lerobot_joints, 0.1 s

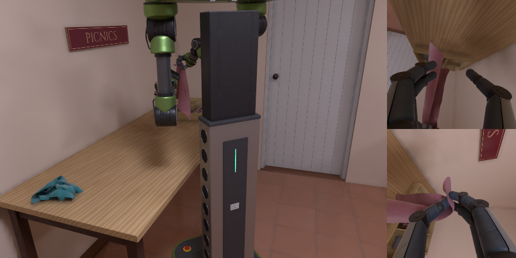R joints -17 17 126 3 -107 2, 636 -42 487, 92 30 -25, 25 2 97, 0, tips 0 -8 144, 12 3 146, -12 2 148. L joints -23 -15 132 -37 -71 -82, 501 99 306, 63 -37 -68, 50 87 -1, 55, tips 0 37 145, 12 -35 147, -12 -35 147. Torso joints 788. Base. Camera -1192 591 726, 88 -34 -34, -38 -93 -3
{"right_j1.pos": -17.2, "right_j2.pos": 16.8, "right_j3.pos": 125.8, "right_j4.pos": 2.7, "right_j5.pos": -106.7, "right_j6.pos": 2.4, "right_grip.pos": 0, "right_thumb_x.pos": 0.0, "right_thumb_y.pos": -7.8, "right_thumb_z.pos": 144.4, "right_index_x.pos": 11.5, "right_index_y.pos": 3.2, "right_index_z.pos": 146.5, "right_middle_x.pos": -11.5, "right_middle_y.pos": 1.8, "right_middle_z.pos": 147.5, "left_j1.pos": -22.7, "left_j2.pos": -14.7, "left_j3.pos": 131.7, "left_j4.pos": -36.9, "left_j5.pos": -70.9, "left_j6.pos": -81.8, "left_grip.pos": 44, "left_thumb_x.pos": 0.0, "left_thumb_y.pos": 36.6, "left_thumb_z.pos": 145.4, "left_index_x.pos": 11.5, "left_index_y.pos": -35.5, "left_index_z.pos": 146.6, "left_middle_x.pos": -11.5, "left_middle_y.pos": -35.5, "left_middle_z.pos": 146.6, "t1.pos": 787.9, "forward.pos": 0.0, "left.pos": 0.0, "turn_left.pos": 0.0}

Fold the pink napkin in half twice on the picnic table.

{"right_j1.pos": -16.0, "right_j2.pos": 16.9, "right_j3.pos": 125.8, "right_j4.pos": 4.6, "right_j5.pos": -106.9, "right_j6.pos": 0.4, "right_grip.pos": 0, "right_thumb_x.pos": 0.0, "right_thumb_y.pos": 9.3, "right_thumb_z.pos": 135.0, "right_index_x.pos": 11.5, "right_index_y.pos": -11.7, "right_index_z.pos": 138.5, "right_middle_x.pos": -11.5, "right_middle_y.pos": -15.5, "right_middle_z.pos": 138.2, "left_j1.pos": -20.3, "left_j2.pos": -14.0, "left_j3.pos": 130.7, "left_j4.pos": -33.1, "left_j5.pos": -67.9, "left_j6.pos": -85.0, "left_grip.pos": 47, "left_thumb_x.pos": 0.0, "left_thumb_y.pos": 38.4, "left_thumb_z.pos": 145.4, "left_index_x.pos": 11.5, "left_index_y.pos": -38.1, "left_index_z.pos": 146.5, "left_middle_x.pos": -11.5, "left_middle_y.pos": -37.3, "left_middle_z.pos": 146.6, "t1.pos": 787.9, "forward.pos": 0.1, "left.pos": -0.1, "turn_left.pos": 0.0}
